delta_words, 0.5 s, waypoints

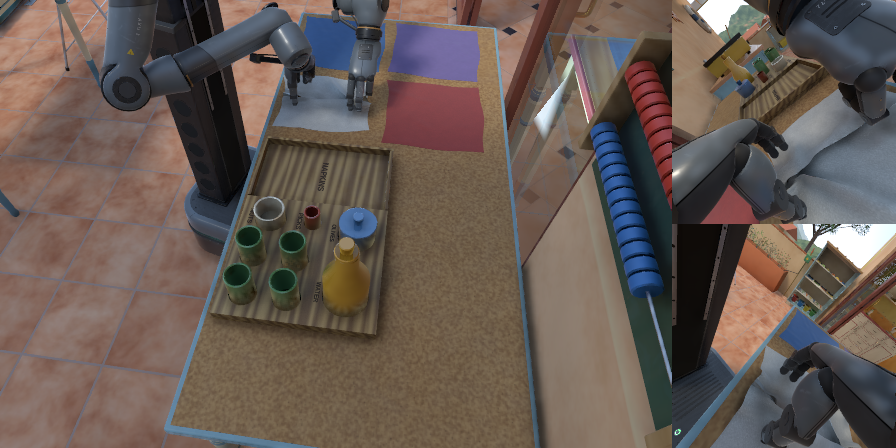R -96 799 1015, -1 100 0, 14 0 99, 72, tips 17 3 123, 28 91 125, 6 91 125, -13 40 66. L 57 799 991, 0 100 1, 14 -1 99, 70, tips 17 -4 124, 28 -90 125, 6 -90 125, -13 -41 67. Base. Camera 836, 0 81 59, 100 0 0

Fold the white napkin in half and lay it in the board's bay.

R down 19 tipaway 0 open 1t500500500i500500500m500500500r500501500 L left 1 down 19 open 2t500501500i500499500m500499500r500500500 B500500500
